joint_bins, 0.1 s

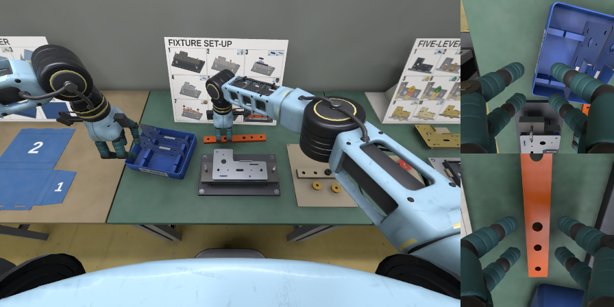R joints 77 -7 -99 40 88 -75 -135, 551 25 29, 0 0 -100, -100 -5 0, 38, tips 18 -27 131, 19 27 131, -19 27 131, -19 -27 131. L joints 119 71 -120 125 -84 83 51, 393 272 178, 1 0 -100, 100 0 1, 25, tips 19 20 131, 19 -20 131, -19 -20 131, -19 21 131. Torso joints 711. Base. Head 0 58. Camera 123 2 588, 53 0 -85, 0 -100 0

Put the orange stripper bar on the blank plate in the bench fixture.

126 126 128 123 127 129 126 86 128 128 128 128 128 128 128 128 128 128 128 128 128 128 128 128 128 128 128 57 128 128 128 128 128 128 128 128 128 128 128 128 128 128 128 128 128 128
